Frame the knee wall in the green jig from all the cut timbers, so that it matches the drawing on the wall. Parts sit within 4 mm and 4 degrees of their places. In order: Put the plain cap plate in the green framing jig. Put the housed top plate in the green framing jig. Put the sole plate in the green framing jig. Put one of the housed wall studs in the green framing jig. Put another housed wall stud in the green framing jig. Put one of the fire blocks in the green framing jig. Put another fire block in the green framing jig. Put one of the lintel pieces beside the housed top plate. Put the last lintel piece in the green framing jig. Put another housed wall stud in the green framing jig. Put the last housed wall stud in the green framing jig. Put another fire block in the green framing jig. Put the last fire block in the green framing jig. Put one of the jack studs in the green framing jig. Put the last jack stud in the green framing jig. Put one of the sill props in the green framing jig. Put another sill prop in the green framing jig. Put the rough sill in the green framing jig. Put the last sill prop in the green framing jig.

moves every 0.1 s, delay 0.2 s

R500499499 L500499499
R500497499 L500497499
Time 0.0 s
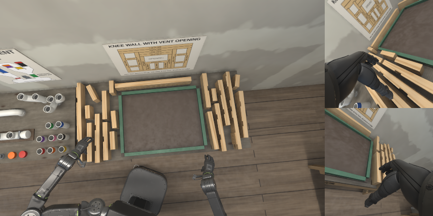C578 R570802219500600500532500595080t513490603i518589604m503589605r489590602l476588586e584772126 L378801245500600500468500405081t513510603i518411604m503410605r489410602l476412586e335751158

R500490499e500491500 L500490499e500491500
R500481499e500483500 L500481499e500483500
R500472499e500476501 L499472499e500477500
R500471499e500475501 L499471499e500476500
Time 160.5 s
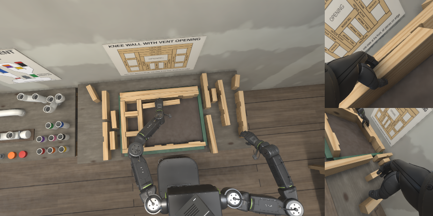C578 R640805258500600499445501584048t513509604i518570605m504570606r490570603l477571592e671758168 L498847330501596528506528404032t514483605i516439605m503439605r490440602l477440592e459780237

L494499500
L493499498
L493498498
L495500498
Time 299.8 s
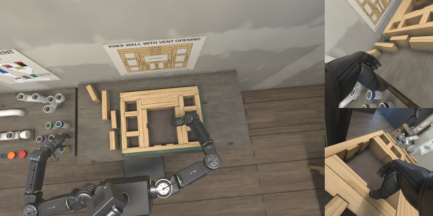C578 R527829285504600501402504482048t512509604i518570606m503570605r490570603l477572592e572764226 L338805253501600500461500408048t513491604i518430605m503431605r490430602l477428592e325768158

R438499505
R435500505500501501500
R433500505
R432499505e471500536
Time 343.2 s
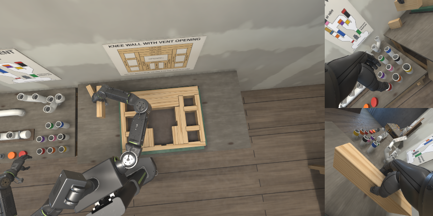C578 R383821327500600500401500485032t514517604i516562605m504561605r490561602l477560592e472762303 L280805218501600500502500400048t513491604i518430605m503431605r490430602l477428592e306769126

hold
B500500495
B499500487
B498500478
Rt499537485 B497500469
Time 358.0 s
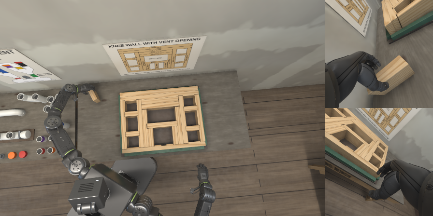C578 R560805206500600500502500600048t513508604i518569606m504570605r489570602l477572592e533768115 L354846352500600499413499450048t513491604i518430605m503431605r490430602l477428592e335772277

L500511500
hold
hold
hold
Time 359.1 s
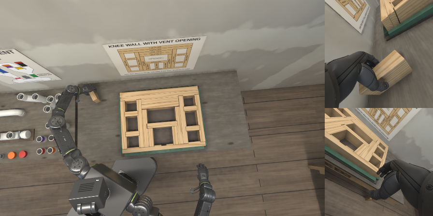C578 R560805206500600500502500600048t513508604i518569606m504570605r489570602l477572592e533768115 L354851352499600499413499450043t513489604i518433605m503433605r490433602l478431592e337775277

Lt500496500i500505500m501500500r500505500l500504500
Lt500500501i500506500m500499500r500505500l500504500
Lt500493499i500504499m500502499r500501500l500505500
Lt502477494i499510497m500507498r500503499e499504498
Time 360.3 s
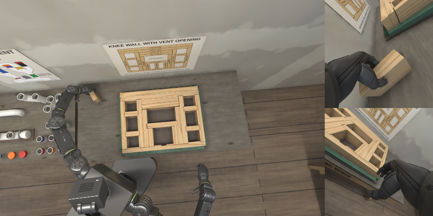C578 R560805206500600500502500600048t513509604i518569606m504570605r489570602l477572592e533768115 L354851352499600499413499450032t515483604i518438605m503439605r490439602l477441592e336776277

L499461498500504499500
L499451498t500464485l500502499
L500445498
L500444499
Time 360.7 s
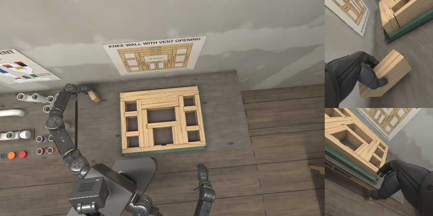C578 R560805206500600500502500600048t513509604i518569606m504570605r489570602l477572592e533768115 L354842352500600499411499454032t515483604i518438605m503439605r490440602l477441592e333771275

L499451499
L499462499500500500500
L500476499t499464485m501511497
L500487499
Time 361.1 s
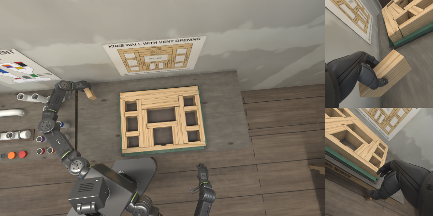C578 R560805206500600500502500600048t513509604i518569606m504570605r489570602l477572592e533768115 L354824352500600499411499455032t515483604i517438605m503439605r490440602l477441591e329766272

hold
hold
hold
Lt498464485l501502500
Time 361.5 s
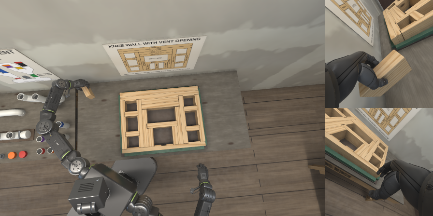C578 R560805206500600500502500600048t513509604i518569606m504570605r489570602l477572592e533768115 L354820352500600499411499455032t515483604i517438605m503439605r490440602l477441591e329765272

hold
hold
L501499498
hold
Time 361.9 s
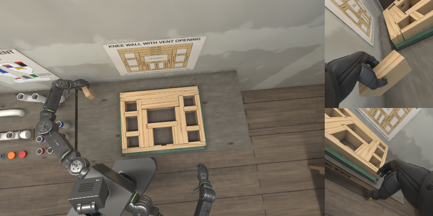C578 R560805206500600500502500600048t513508604i518569606m504570605r489570602l477572592e533768115 L354820352500600499411499455032t513483604i517438605m503439605r490439603l477440592e329765272

hold
L500498499
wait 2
L507498495501501500500
L515498489
L528498481501502499500
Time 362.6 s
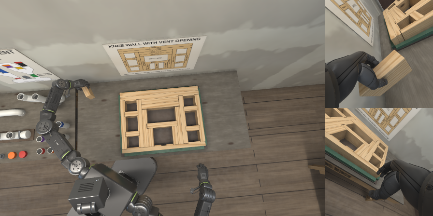C578 R560805206500600500502500600048t513508604i518569606m504570605r489570602l477572592e533768115 L354820352500600499411499455032t513483604i517438605m503439605r490439603l477440592e329765271

L540498473501503498500
L549498468501504498500
L554498465501505498500
L556498464501505498500
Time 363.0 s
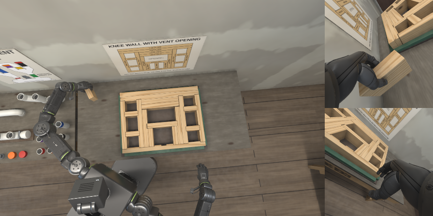C578 R560805206500600500502500600048t513508604i518569606m504570605r489570602l477572592e533768115 L364820346500600501410501457032t513483604i517439605m503439605r490439603l477440592e324764267

L556498464501505498500
L557499463501505498500
L558500462501505497500
L559499461501505497500
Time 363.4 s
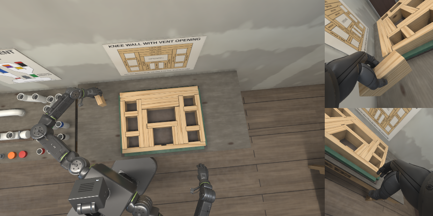C578 R560805206500600500502500600048t513508604i518569606m504570605r489570602l477572592e533768115 L381820336502600502408502462032t513483604i518439605m503439605r490439603l477440592e323763265

L559498461501505497500
L558497461501505498500e511501514
L557498461501505497500e513500517
L554498461502505497500
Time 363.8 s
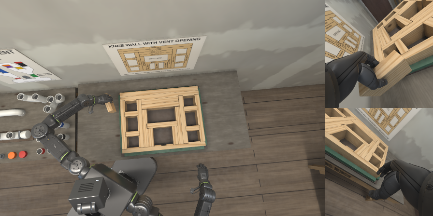C578 R560805206500600500502500600048t513508604i518569606m504570605r489570602l477572592e533768115 L404820321504600504405505468032t513483604i518439605m503439605r490439603l477440592e325764267

L553498461502505497500
L553498462502505497500
L554499464502505496500
L555499464502505496500
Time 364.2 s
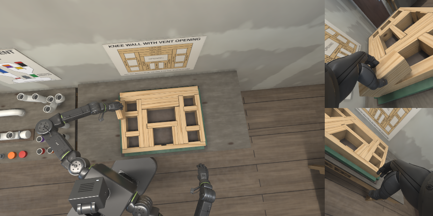C578 R560805206500600500502500600048t513508604i518569606m504570605r489570602l477572592e533768115 L421820310507600505404508473032t513483604i518439605m503439605r490439603l477440592e329765272

L556498464502505495500
L555498463502505495500e541511525
L555499462502505495500i500521494m501512496r500506498l500502500e545512524
L556500461503505495500e550514523
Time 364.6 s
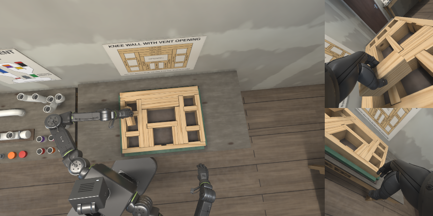C578 R560805206500600500502500600048t513509604i518569606m504570605r489570602l477572592e533768115 L444820296512599507403513479032t513483604i518439605m503439605r490439603l477440592e344769283

L557501461503505495500
L556501462502505495500
L554500463502505495500
L553499464502505495500
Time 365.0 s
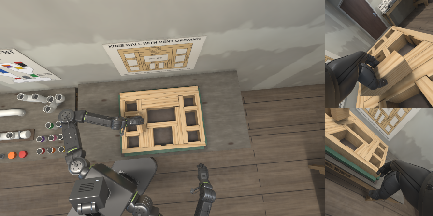C578 R560805206500600500502500600048t513508604i518569606m504570605r489570602l477572592e533768115 L464820283517598509403519486032t512483604i519439605m504439605r490439602l477440592e362775290

L553498465503505495500
L552498466502505495500e557515499
L549498469502505495500e554511496
L539498475502504496500
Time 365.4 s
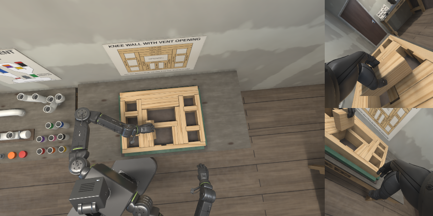C578 R561805206500600500502500600048t513509604i518569606m504570605r489570602l477572592e533768115 L481820272522597510403523491032t512484604i519439605m504439605r490439602l477440592e377780292

L527499482502503497500
L514499490
hold
L500498500500500499500
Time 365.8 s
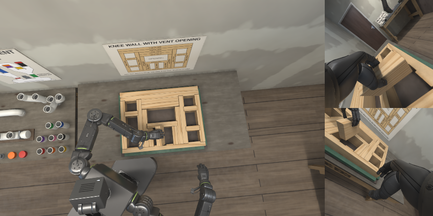C578 R561805206500600500502500600048t513509604i518569606m504570605r489570602l477572592e533768115 L497820262527596511404528497032t512484604i519439605m504439605r490439602l477440592e395783291

hold
L499499500t502463485i498520494m500511496r500505499
hold
L499501499
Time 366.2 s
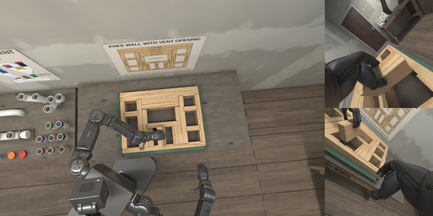C578 R561805206500600500502500600048t513508604i518569606m504570605r489570602l477572592e533768115 L498820262528595511404529497032t512484604i519439605m504439605r490439602l477440592e395784290

L498504500
L498507500
L498509501500499499500
L499509500
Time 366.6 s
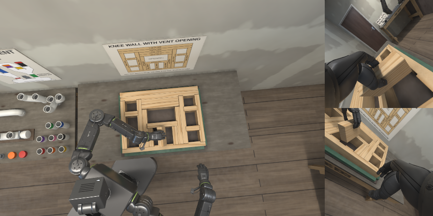C578 R561805206500600500502500600048t513508604i518569606m504570605r489570602l477572592e533768115 L498821262528595511404529497032t512483604i517439605m504439605r489439602l477440592e395784290

L499510499
L498507499
L495505499
L493502499
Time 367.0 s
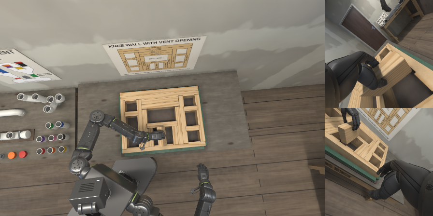C578 R561805206500600500502500600048t513509604i518569606m504570605r489570602l477572592e533768115 L498825262529595511404529497032t512483604i517439605m504439605r489439602l477440592e395787289

L492500498
L495500499499499503500
L502500500499498508500
L508501501499498513500
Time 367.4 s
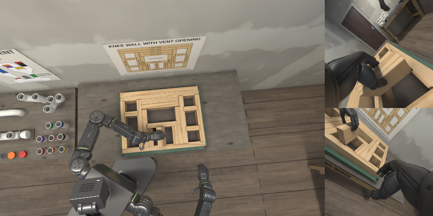C578 R561805206500600500502500600048t513509604i518569606m504570605r489570602l477572592e533768115 L496826262529595511404529496032t512483604i517439605m504439605r489439602l477440592e393788289

L512501500499499516500
L513502499498499517500
L512502499498498517500e537479495
L510501499499498514500
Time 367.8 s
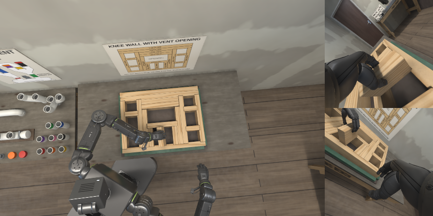C578 R561805206500600500502500600048t513508604i518569606m504570605r489570602l477572592e533768115 L499827262514599510401514494032t512483604i517439605m504439605r489440602l477441592e403783289

L506499498
L503498497500500504500
L501498497
L500499499498500500500
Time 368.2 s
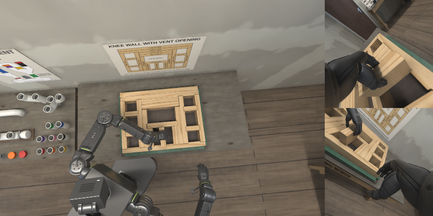C578 R561805206500600500502500600048t513509604i518569606m504570605r489570602l477572592e533768115 L502828262499600508400499492032t512483604i517439605m504439605r489439602l477440592e410779288

L499502502496500499500
L499503504493500498500
L499504506492500498500t504463485l499502500
L499503505493500499500
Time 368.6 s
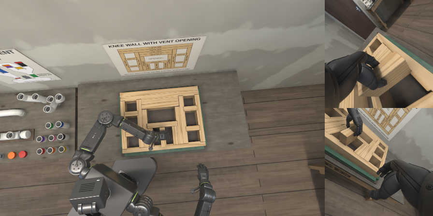C578 R561805206500600500502500600048t513508604i518569606m504570605r489570602l477572592e533768115 L502828262498600507400498492032t512483604i517439605m504439605r489439602l477440592e411778288

hold
L499499501498499499500
hold
hold
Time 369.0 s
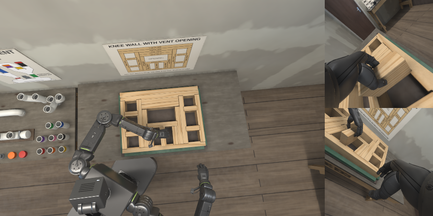C578 R561805206500600500502500600048t513508604i518569606m504570605r489570602l477572592e533768115 L502830263499600498400498493032t512483604i517439605m504439605r489439602l476440592e409780288

hold
L499505501499500500500
L499511502497500500500
L499518502
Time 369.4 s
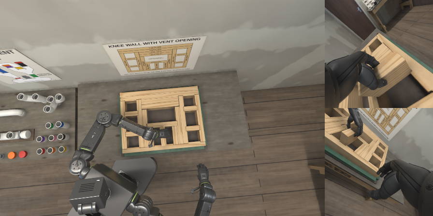C578 R561805206500600500502500600048t513508604i518569606m504570605r489570602l477572592e533768115 L503830264499600498400499492032t512484604i517439605m504439605r489439602l476440592e408780288

L499522502
L500524501
L500525500
L500525500
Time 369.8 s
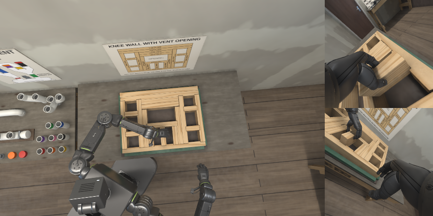C578 R561805206500600500502500600048t513508604i518569606m504570605r489570602l477572592e533768115 L503838264499600495400498493032t512484604i517439605m504439605r489439602l476440592e408785287

L499524500
L499518500
L499512500
L499507500e501501499
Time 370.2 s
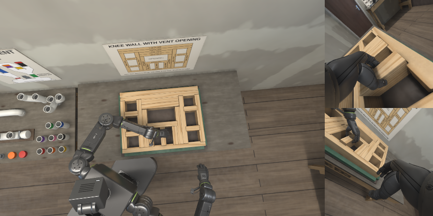C578 R560805206500600500502500600048t513509604i518569606m504570605r489570602l477572592e533768115 L503845264499600495400498493032t512484604i517439605m504439605r489439602l476440592e408788285

L499505500
L499503501
Lt505463485m499511496l500503500
hold
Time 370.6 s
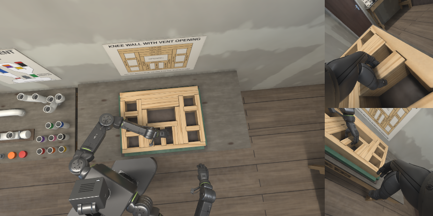C578 R561805206500600500502500600048t513508604i518569606m504570605r489570602l477572592e533768115 L503848264499600495400499493032t512484604i517439605m504439605r489439602l476440592e408790285

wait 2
L499501500t502480495i500510498m500506498r500503500l500501500
Lt499500500i500500501m501500500r500500501l500499500
Lt500501500i500499500m500499500r500499500
Lt500501500i500498500m500498500r500498500l500498500
Lt500501499i500498499m500498500r500497499l500497500
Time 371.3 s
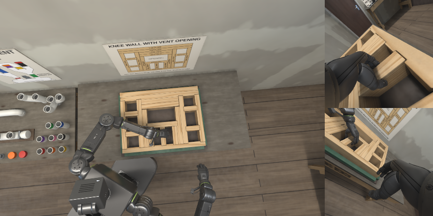C578 R561805206500600500502500600048t513508604i518569606m504570605r489570602l477572592e533768115 L503848264499600495400499493035t512486604i517438606m503439605r489439603l476439592e408790285

Lt500501500i500497500m500497500r500497500l500497500
Lt501508500i500493500m500492501r500492500l500493500
Lt501506500m500493500l500491500
Lt500503500m500496500r500496500
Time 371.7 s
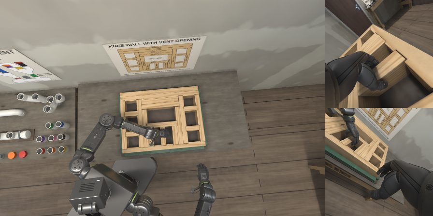C578 R561805206500600500502500600048t513508604i518569606m504570605r489570602l477572592e533768115 L503849265499600495400499492040t512488604i517435606m503435605r489435602l477436592e408790285

Lt500499500
L499498500
hold
L498495500l500501500
L498492500
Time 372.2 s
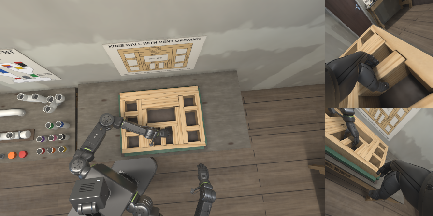C578 R561805206500600500502500600048t513508604i518569606m504570605r489570602l477572592e533768115 L503849264499600495400499492049t513492604i518430606m503430605r489430602l477428592e408790285

L498487500
L499483499
L498475499501500499500
L497465499503500499500
